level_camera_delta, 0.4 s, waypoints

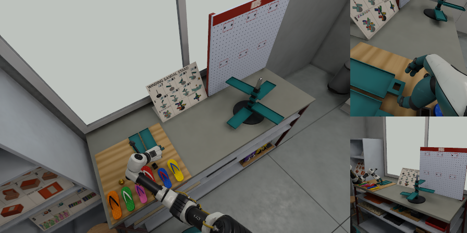R -247 953 459, -20 91 37, 88 0 47, 55, tips 15 12 124, 24 82 126, 7 82 126, -10 41 65, -22 39 60. Base. Camera 1025, -10 79 60, 99 12 0

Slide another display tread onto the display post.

R489547520500500500501t500500500m500500500r500500500l501500500 B500500500
